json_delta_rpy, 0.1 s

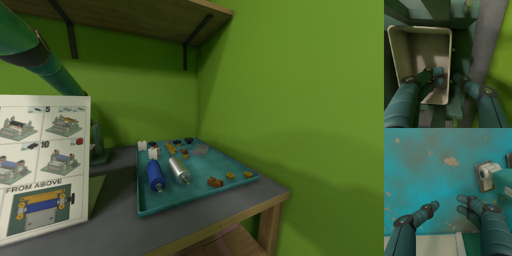R -83 -337 347, 0 0 -100, 34 94 0, 33, tips 0 -26 146, 12 24 147, -12 24 147. L 204 818 843, -3 -2 -100, 32 95 -3, 16, tips 0 18 145, 12 -16 146, -12 -16 146. Base. Head 46 11. Camera 170 67 1047, 68 70 -19, 72 -70 0

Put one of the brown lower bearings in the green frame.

{"left": {"position": {"x": 0.0, "y": 0.0, "z": 1.0}, "grip": 0.14, "thumb": {"thumb_x": 0.0, "thumb_y": -0.5, "thumb_z": 1.0}}}
